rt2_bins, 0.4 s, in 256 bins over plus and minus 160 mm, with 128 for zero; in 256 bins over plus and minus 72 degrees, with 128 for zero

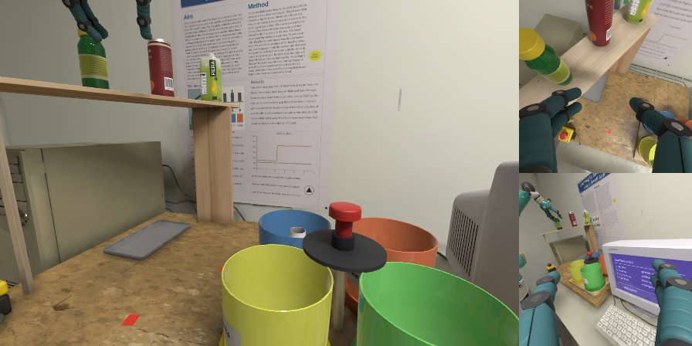R 346 -343 304, 54 84 -7, 83 -55 -14, 126, tips 0 -75 146, 12 74 147, -12 74 147. L 431 504 481, 50 30 -81, 51 -86 0, 68, tips 0 43 146, 12 -42 146, -12 -42 147. Base. Head 33 10. Camera 186 50 302, 83 53 -18, 54 -84 0

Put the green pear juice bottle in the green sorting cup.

0 128 128 128 128 128 128 0 128 128 128 128 128 128 128 128 128 110 184 168 131 124 135 117 128 128 128 128 128 128 128 128 128 128 128 128 128 128
